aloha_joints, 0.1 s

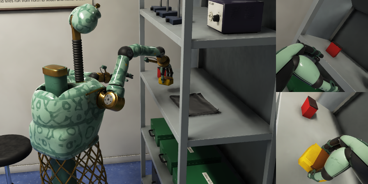R joints 150 -9 -19 77 36 -43 -28, 509 -193 69, 1 1 -100, 100 4 1, 44, tips 13 8 104, 17 65 105, 3 65 105. L joints 92 54 81 113 1 23 -6, 499 52 36, 29 -94 -17, -96 -29 0, 69, tips 12 2 105, 17 -80 106, 3 -80 105. Torso joints 566. Camera -1054 -1148 665, 76 55 -34, 59 -81 -1
[1.600, 0.947, 1.416, 1.973, 0.019, 0.403, -0.107, 0.86, 0.012, 0.002, 0.105, 0.017, -0.080, 0.106, 0.003, -0.080, 0.105, 2.625, -0.157, -0.338, 1.345, 0.621, -0.746, -0.494, 0.55, 0.013, 0.008, 0.104, 0.017, 0.065, 0.105, 0.003, 0.065, 0.105, 0.566]

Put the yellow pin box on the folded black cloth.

[1.600, 0.947, 1.416, 1.971, 0.019, 0.402, -0.107, 0.86, 0.012, 0.002, 0.105, 0.017, -0.081, 0.106, 0.003, -0.080, 0.105, 2.665, -0.122, -0.424, 1.432, 0.594, -0.711, -0.465, 0.36, 0.014, 0.029, 0.102, 0.017, 0.052, 0.103, 0.003, 0.058, 0.103, 0.566]
